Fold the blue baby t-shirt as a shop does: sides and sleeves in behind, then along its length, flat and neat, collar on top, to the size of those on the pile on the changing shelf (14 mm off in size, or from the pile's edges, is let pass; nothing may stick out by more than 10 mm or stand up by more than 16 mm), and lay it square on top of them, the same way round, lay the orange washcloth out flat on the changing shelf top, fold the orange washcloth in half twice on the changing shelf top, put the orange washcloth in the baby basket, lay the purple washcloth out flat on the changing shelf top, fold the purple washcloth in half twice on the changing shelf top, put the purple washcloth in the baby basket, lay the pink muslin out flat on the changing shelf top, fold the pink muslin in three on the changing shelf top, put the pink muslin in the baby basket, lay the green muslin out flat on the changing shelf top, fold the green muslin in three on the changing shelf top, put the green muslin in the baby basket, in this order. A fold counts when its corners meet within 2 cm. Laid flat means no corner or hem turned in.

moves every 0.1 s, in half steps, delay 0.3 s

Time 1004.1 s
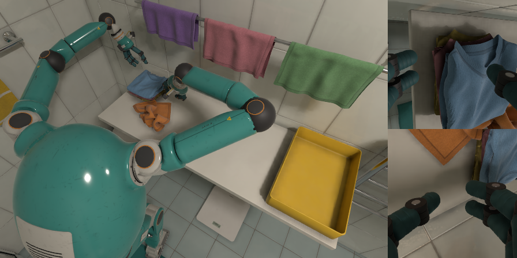C552 R475669433471581551429446545023t500480645i512521646m488520646e542613350 L427673494546589492576456452070t500544646i512457647m488457647e351636444

R487530554511500517500t500501500i500499500m500499500 L493506501487500480500
R488536553511500517500t500505498i500496499m500495498 L488512502483502475500
R488538553510500515500t500505500i500495500m500495500 L487516500483502475500
R490538549508500517500t500503501e492520537 L489518499483500475500
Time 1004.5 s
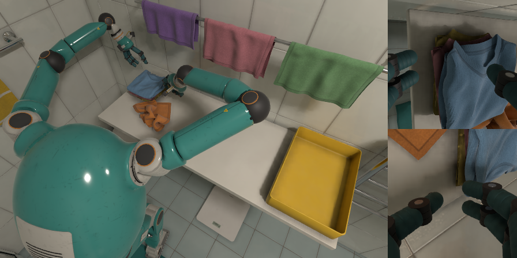C552 R471675447463573557435435541017t500483645i512518646m488517647e540616360 L427673494550586489574451454070t500544646i512457647m488457647e350638444

R491538543508498517500t500502501i500497501m500497501e493524533 L492522499483500475500
R492538535508498514500t500501500i500499500m500499500e495528529 L496530498483502475500
R495540529507500512500t500505498i500496498m500496498e496528527 L502540496483502475500
R496534524507500512500t500501500i500499500m500498500 L508542494484502474500
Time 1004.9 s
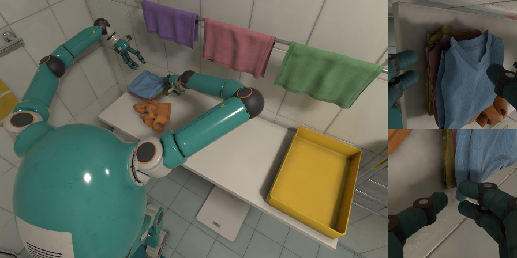C552 R469683458454564561444426536009t500487645i512513646m488512647e538621368 L425676494565573478563433461070t500544646i512457647m488457647e346646444

R494526518506498511500t500505498i500496499m500496499 L511538491484502477500
R494514512t500508497i500493498m500493498 L511522491490500485500
R492504509t500499501i500499501m500501501 L511508491496500495500
R492500506 L509500493
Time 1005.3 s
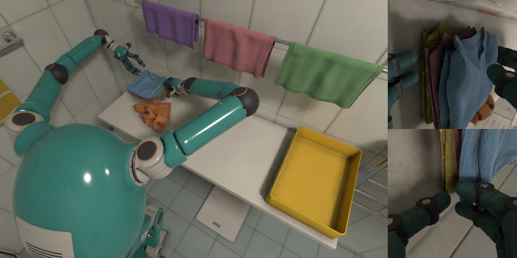C552 R467690463449558564449420532003t500490644i512511646m488510646e538625372 L426683493575559470550420468070t500544646i512457647m488457647e347654444

R492500503 L511500494
R495500504 L509502495
R495500504i500501500m500501500 L508500497
R494498502 L505500496
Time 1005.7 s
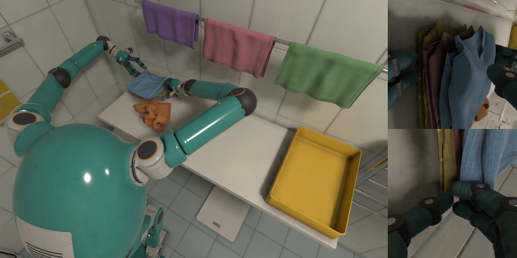C552 R465692466447555564451418530001t500491645i512509646m488509647e537628375 L428686491578553467545415472070t500544646i512457647m488457647e348658444

R494500502 L506500495
R495500504 L506500495
R495500504 L506500498
R495500504 L506500498
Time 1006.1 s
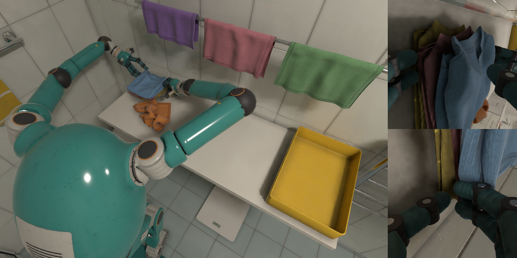C552 R464692466447555564451418530003t500490645i512510647m488510647e537629376 L430686490578553467545415472070t500544646i512457647m488457647e347658444

L508500497m500501500
R495500504i500504502 L508500497
Ri500506502 L508500494m500502501
R495498504i500508503 L508500494m500503501
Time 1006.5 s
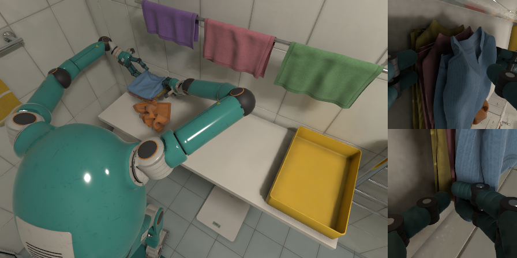C552 R463692467447556564451418530001t500490645i512506645m488510647e536629376 L431686490578553467546416472071t500544646i512457647m488456646e347658444

R494498505i500510504 L508502494
Ri500512505 L509502495i500501500m500505501
Ri500513506 L511502494
Ri500515506
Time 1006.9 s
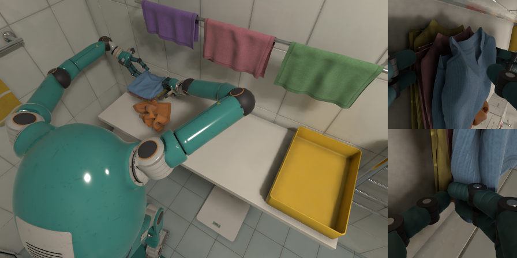C552 R463692467447556564451418531000t500490645i512504644m488510647e536629377 L431686489578554468546416472072t500544646i512456647m488454646e347658444

Ri500516506 Lm500506501
R492496506i500518506 Li500503501m500507501
Ri500519507
Ri500520507 Li500504500m500509500
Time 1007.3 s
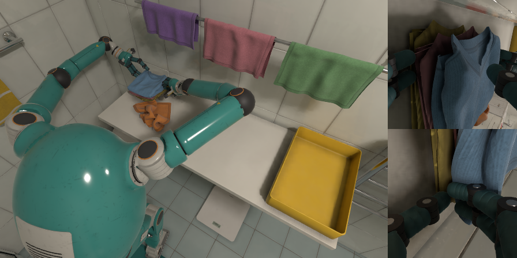C552 R463692467447556564451418531000t500490645i512503644m488509646e536629376 L431686489578554468546416471073t500544646i512455646m488454647e347658444

Ri500521507
R494500505 Li500506500m500510500
Lm500512500
Ri500506501 Li500507500
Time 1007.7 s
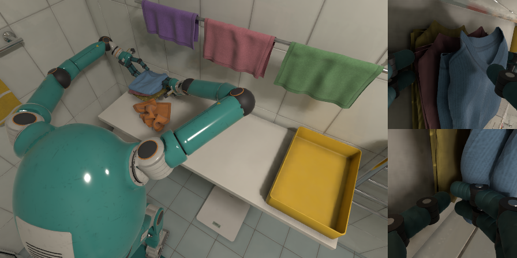C552 R463692467447555564451418530004t500490645i512512648m488510647e536629377 L431686490578554468547416471074t500544646i512454647m488453647e347658444

Ri500499500 Li500501500m500507500
Ri500495499 Li500498500m500504500
Rt500499500i500493498 Lm500502500
Ri500492497 Lm500501500
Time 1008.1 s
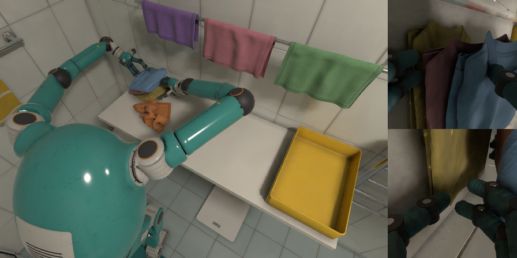C552 R462692468447555564451418530010t500490645i512524651m488510647e536630377 L432686489578553467546416471067t500544646i512459647m488461647e348658444

R502500499i500493497 L498500501m500499500
R506500498i500494498 L489500506m500498500
R511500494i500495498 L482498509m500498500
R514498492 L480498511m500496500
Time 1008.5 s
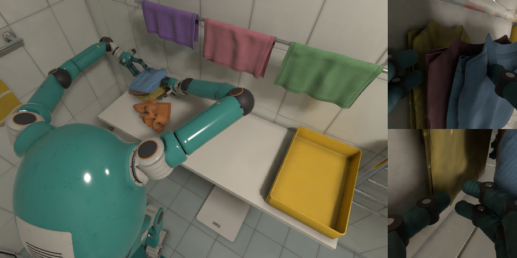C552 R462692468447555564451418530006t500489645i512515648m488510647e536630377 L432686489578553467545415472068t500544646i512458647m488462647e348658444

R515498490 L483498511
R515498490i500499500 L483498511m500497500
R516496488t500499500i500501500m500501500 L485492510502500503500
R515486483495500494500i500502501 L486476511509498511500
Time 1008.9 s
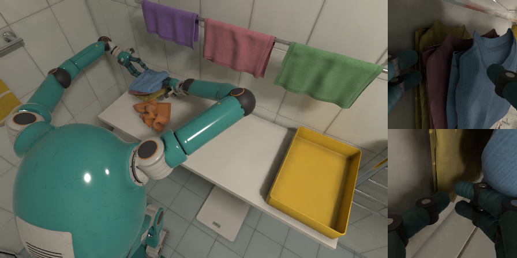C552 R465691466447555564451418530004t500489645i512509646m488510647e537628375 L429686491578553467545415472069t500544646i512458647m488459647e347658444

R514474479493502488500t500498500i500503501m500502500 L487462510515498522500
R512462473493502485500 L491454507517498525500
R512460467493502485500t500498500i500503500m500503500 L494458505517498525500
R513462462492500486500m500502500 L500470503515500522500
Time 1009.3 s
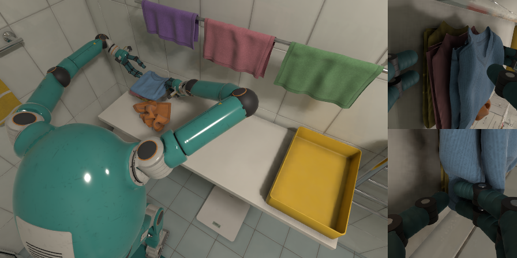C552 R468689463449558563449420532005t500488645i512510646m488511647e538623371 L426682493576558470550419469070t500544646i512458647m488457647e346652444

R514464456492500486500t500497500i500503500m500503500 L504482502513500520500
R514462450492500486500 L506488501512500518500
R515462445493500485500t500497500i500503500m500503500e507474454 L506490501512500518500
R515464439493500485500e509480450 L507492499512498518500
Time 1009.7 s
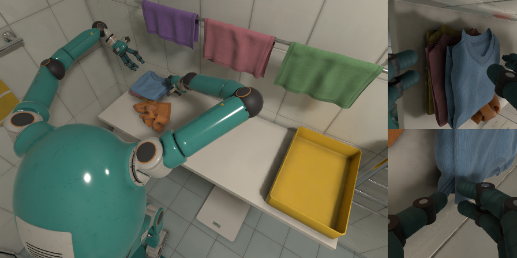C552 R471681456456567560441428537010t500486645i512513646m488513647e539618363 L425675494564573479563433460070t500544646i512458647m488457647e347644444

R516464433492502486500t500497500i500503500m500503500 L509492498512498518500
R517464428492502486500 L512494498512500518500
R515466432493500488500 L513498497511500517500
R509482460 L509498498e510482500
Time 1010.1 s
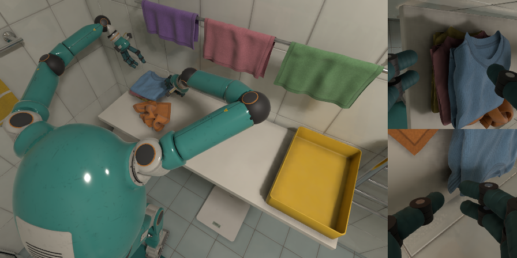C552 R474674443464574557434436541016t500483645i512516647m488516647e542614352 L426674494554583487572447455070t500544646i512458647m488457647e349639444

hold
hold
hold
hold
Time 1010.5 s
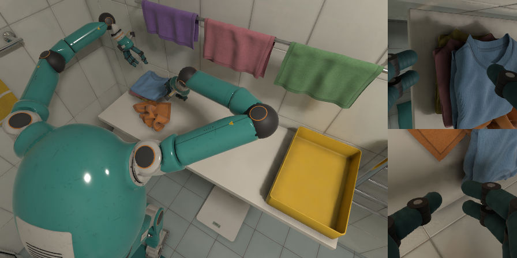C552 R477668432469578554431442543020t500481645i512518647m488518647e543615344 L428673494546589492576456452070t500544646i512458647m488457647e351636444

R491500507502488493500t500498500i500502500m500502500 L493502498495490504500t500501500i500498500m500498500
R480500516504478489500t500496500i500505500m500504500 L488502497489478506500t500503500i500497500m500497500
R475502520506474488500t500496500i500505500m500505500 L484502500488474507500i500497500
R477502519506472488500t500497500i500504500 L486504498488474507500t500503500i500496500m500497500
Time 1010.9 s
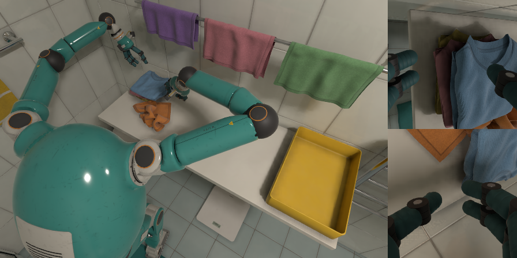C552 R476668432469578554430443543020t500481645i512518647m488518647e543614346 L427673494546589492577456453070t500544646i512458647m488457647e351635444

R477502519506472488500t500496500i500504500m500504500 L488504497488474507500
R478502520506472488500t500496500i500504500m500504500e485486532 L486504496488474507500t500503500i500497500m500497500
R476504522506472488500t500495500i500505500m500505500 L486504496488474507500
R478502520506472488500 L486504496488474507500t500503500i500497500m500497500
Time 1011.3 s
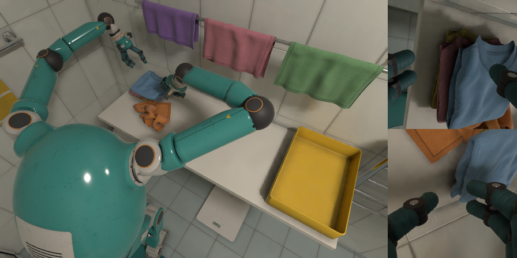C552 R472669436466579551419448528029t500477645i512522647m488522647e541613351 L425674494543590492585457470076t500547646i512454647m488455647e349634444

R478504520506472488500t500496500i500504500m500505500 L489504496488474507500
R478504520507472489500t500496500i500504500 L489506496486474508500t500503500i500497500m500497500
R478504520507474489500t500495500i500505500m500505500 L491506495486474508500
R478504520506474488500 L491506495488474507500t500503500i500497500m500497500
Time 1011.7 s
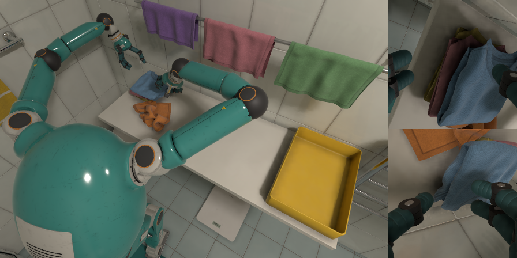C552 R467669440464581547411455508039t500471645i512527647m488527647e538611359 L422675493539592492591460491082t500550646i512451647m488452647e348634444

R478504520506472488500t500496500i500505500m500505500 L492506493488474507500
R477504523506472488500t500496500e481496533 L491508492488474507500i500498500m500497500
R477506523508472491500t500496500i500504500m500504500e481500533 L494508489491476507500
R477504523508470494500t500496500i500504500m500504500e485506530 L494508489492476509500t500501500i500499500
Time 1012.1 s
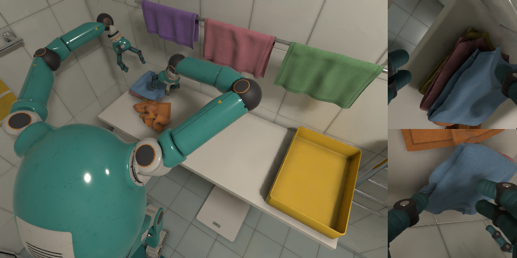C552 R462670445462582542408465485049t500466645i512533647m488533647e534610368 L419676492535593490593467516088t500553646i512448647m488449647e347633443

R479506525508468497500e488512530 L494506489495476509500i500499500
R477508526508468497500t500497500i500503500m500503500 L493508488495476509500t500502500i500498500m500499500
R477506529509468495500 L493506488493476508500
R477508529509468495500t500497500i500503500m500503500 L493510488492476509500m500498500
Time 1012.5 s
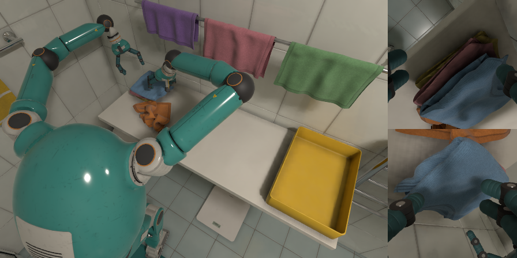C552 R457671449459583538410472466057t500462645i512537647m488537647e531611373 L418677490532594490590473533091t500554646i512447647m488446647e346632443

R478508527509468495500 L496510488493478508500
R478508527508468497500t500497500i500503500m500503500 L496510488493478508500t500501500i500499500
R478508527508468497500 L496512488493476508500
R479508525508468494500t500497500i500503500m500503500 L496512488492476509500t500501500i500498500m500499500
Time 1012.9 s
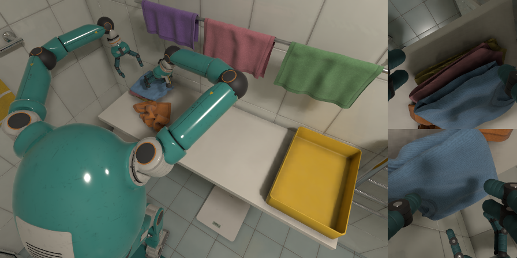C552 R452673455454582533420478444063t500459645i512539647m488539647e528615381 L416679487527596491584481550093t500556646i512445647m488446647e344631443

R480508523508468494500e477514529 L495514491492476509500
R482508522509468495500t500497500i500503500m500503500e474514531 L498514491493476508500t500501500m500499500
R482508519509468495500 L499518493495476509500
R484508515508472497500 L502520496495478509500
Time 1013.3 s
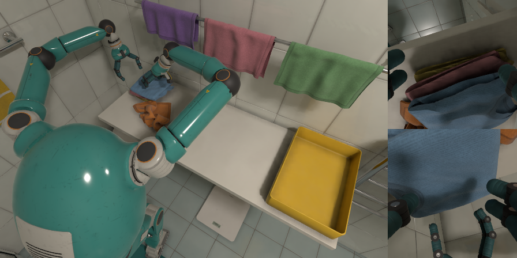C552 R447675461450583525438485423070t500456645i512543647m488543647e522620390 L415682485522597490574490567096t500557646i512444647m488444647e344631443

R484510512503482498500 L505534496497486505500
R486508511502494499500 L505542496498496501500
R486508508 L506544495
R491508505 L508538494
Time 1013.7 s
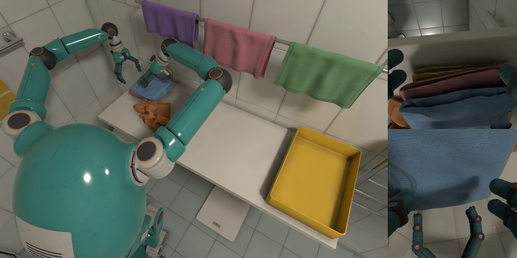C552 R444677465448583518455491411074t500454645i512545647m488545647e518624396 L415686483518598489562498578097t500557646i512444647m488444647e345632443

R495506504 L511522494
R498504501 L511508494
L511500494
L511500494
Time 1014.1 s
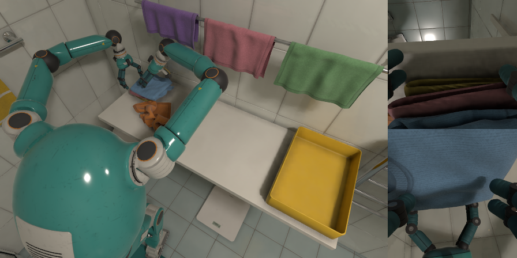C552 R441678467448584518456492410074t500454645i512545647m488545647e516625397 L416695482517598489562498579097t500557646i512444647m488444647e346636444

R500502500 L511500494
L511500494
R500502500 L506500495
R500502500 L505500496
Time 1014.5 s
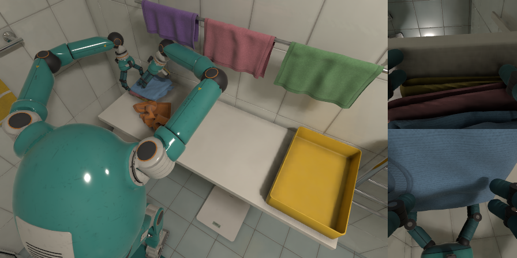C552 R441679467448584518456492410074t500454645i512545647m488545647e516625397 L418695481518598489562498579097t500557646i512444647m488444647e347636444

R498506501
R498510501
R500514500
R500516500
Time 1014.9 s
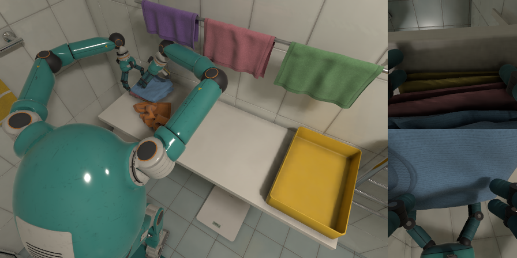C552 R441679467448584518456492410074t500454645i512545647m488545647e516626397 L420695480518598489562498579097t500558646i512444647m488444647e347636444

R500518500
R500520500e500500500
R500514500
R500504500
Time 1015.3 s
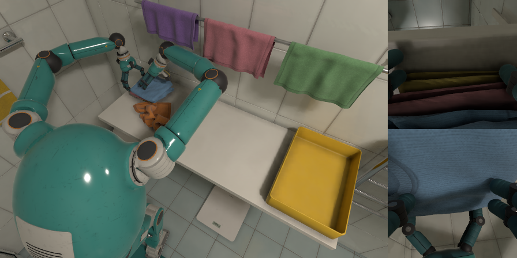C552 R441682467448584518456492410074t500454645i512545647m488545647e516627398 L420695480518598489562498579097t500558646i512444647m488444647e347636444

hold
hold
hold
hold
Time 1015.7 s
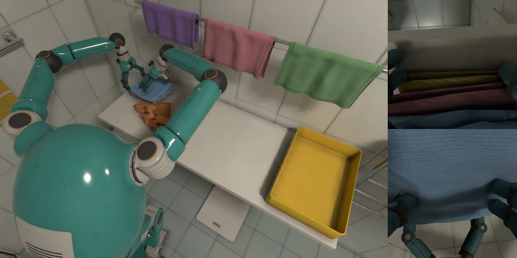C552 R441685467448584518456492410074t500454645i512545647m488545647e516627398 L420695480518598489562498579097t500558646i512444647m488444647e347636444

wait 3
R500502500
hold
R498502501
R495502504500502500500
R494500505
R494500505500504500500
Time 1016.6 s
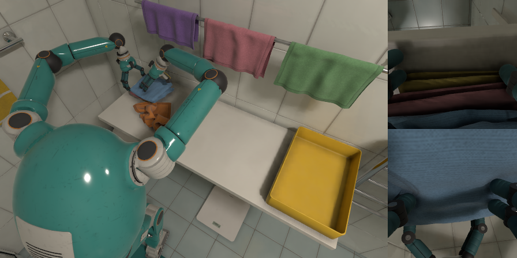C552 R441685467448584518456492410074t500454645i512545647m488545647e516627398 L420695480518598489562498579097t500558646i512444647m488444647e347636444

R495500504
R495500504500502500500
R495500507500502500500
R495500507500504500500
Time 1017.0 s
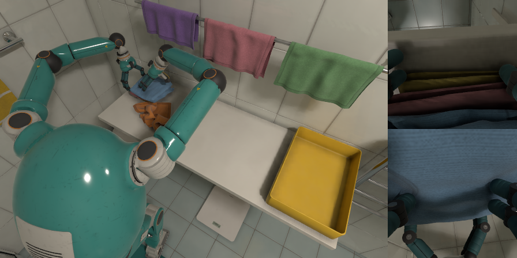C552 R440685468448584519454492412074t500454645i512545647m488545647e515627399 L420695480518598489562498579097t500558646i512444647m488444647e347636444

R494500505
R494500505500502500500
R494500505500502500500
R495500504500504500500
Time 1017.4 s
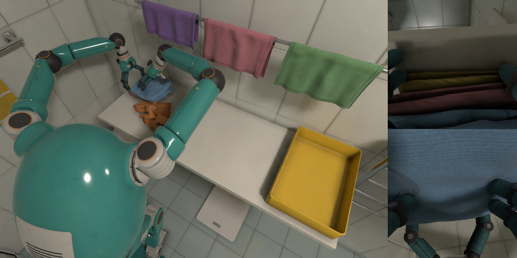C552 R439685469449584520452492412074t500454645i512545647m488545647e514627399 L420695480518598489562498579097t500558646i512444647m488444647e347636444

R495500504
R495500507500502500500t500500501
R495500507500502500500
R495500504500504500500
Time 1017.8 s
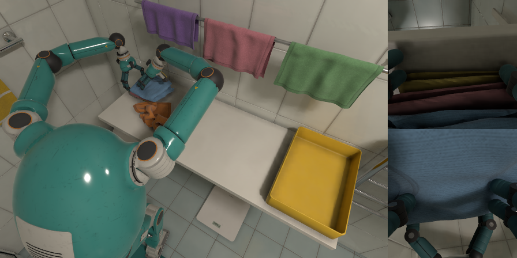C552 R438685470449584521451492413074t500454645i512545647m488545647e513627400 L420695480518598489562498579097t500558646i512444647m488444647e347636444

R495502504
R495502504500502500500
hold
R498500501t500500499
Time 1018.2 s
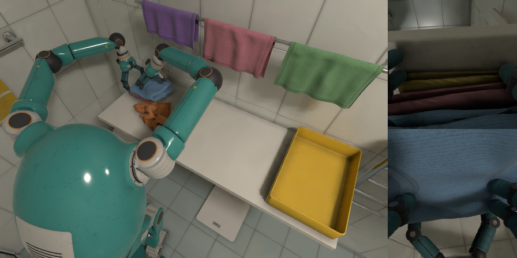C552 R437685471450584522449492414074t500454646i512545647m488545647e512627401 L420695480518598489562498579097t500558646i512444647m488444647e347636444

hold
Rt500499499
hold
R502492499 L495496504t500501499
R505476493500498500500 L483488511
R510466487503502500500t500502500i500499500m500499500 L476478514t500498500i500501500
R517470476503516500500t500508500i500495500m500495500 L480470513499500498500t500493501i500503500m500503500
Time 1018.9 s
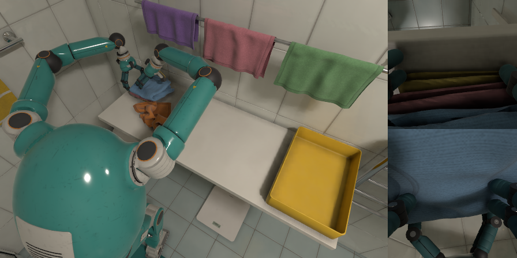C552 R436685472450584522448492415074t500454645i512545647m488545647e511626401 L420695480518598489562498579097t500558646i512444647m488444647e347636444

R522478467504526499500t500511500i500492500m500492500e535454457 L487464510t500498501i500501500m500500499
R529484459506528501500t500501500i500499500m500499500e535450451 L492458509498500497500t500493500i500505500m500505500e499476496
R530488458506528501500t500504500i500496500m500496500 L493456508t500502500i500500499m500499500
R530490461506530501500t500499500i500498500m500498500 L495460507499500498500t500497500i500504500m500504500
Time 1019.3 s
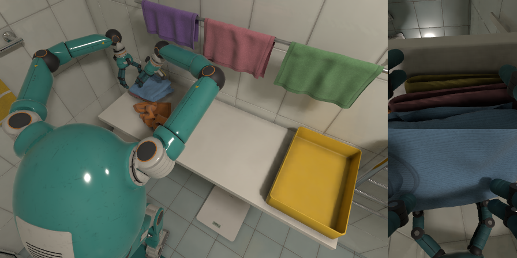C552 R439679468451583527442493419067t500458645i512543647m488542647e516620395 L416690483518598488562498579092t500554646i512445647m488445647e346634443

R526492469501530502500t500501500i500499500m500499500 L499470506502508496500t500501500i500502500m500502500
R525492480497530505500t500505500i500496500m500496500 L504474505508520491500t500499500i500503500
R524494488492532509500t500501500i500499500m500499500 L506480508513528487500t500493500i500507500m500505500
R523494494490532510500t500505500i500496500m500496500 L510482510514530486500t500497499i500504500
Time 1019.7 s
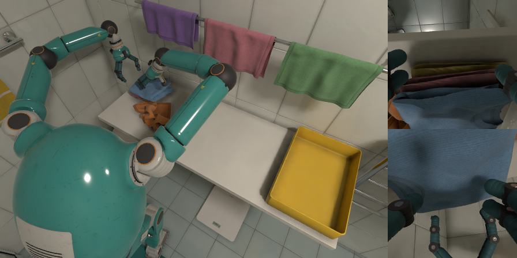C552 R445676459458581541426496432060t500461645i512539647m488538647e523612385 L415682484520597487562497578088t500553646i512448647m488447647e346630443

R523494497492532509500t500501500 L513484510514530486500t500498499i500505500m500505500
R524494498492532509500t500504500e503484485 L514486512514532486500t500499500m500505500
R524496501492532509500t500501500i500497500m500497500 L514488512514532486500t500498500i500505500m500505500
R521496504490532510500t500504499i500497499m500497499 L516490513514530486500t500497500i500504500m500505500
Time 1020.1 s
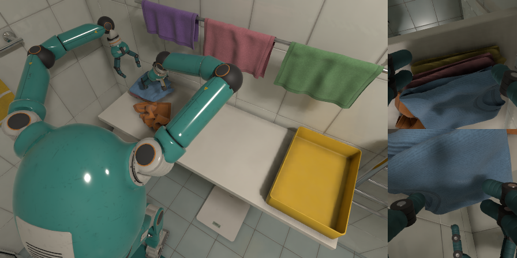C552 R450674457462581545413487452054t500465645i512536647m488536647e525609381 L417677486527596491576484563079t500549646i512453647m488452647e344629442

R521498507490532510500t500502500i500497500m500497500 L516492513514530486500t500491500i500505500m500505500
R517496509493532511500t500503500i500498500m500498500 L516494510516532488500t500496500i500505500m500505500
R515498509495532509500t500506499i500495499m500495499 L515496509517530489500t500496500i500505500m500505500
R513500507493530508500t500501500i500499500m500499500 L513500507517528492500t500495500m500504500
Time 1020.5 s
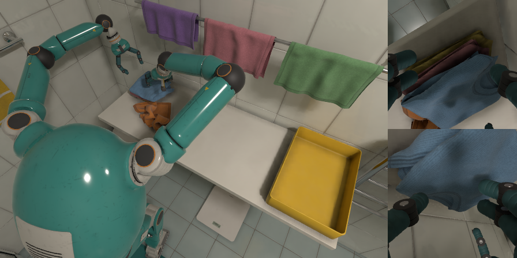C552 R455674457468581549406477475047t500468645i512533646m488533646e525607379 L420675489535593494586470542072t500546645i512458647m488458647e344631443

R512502508495528509500t500504500i500496500m500496500 L512500506518528493500i500503500
R510500510496526508500t500500501i500500501m500500501e493490501 L512500506519528495500t500498500m500502500
R510502510496526508500t500504500i500497500m500497500e491490502 L512500506519530495500t500499500i500501500
R510500510496526508500t500498500i500499500m500499500e492494503 L514500504519530495500t500494499i500505499m500505499
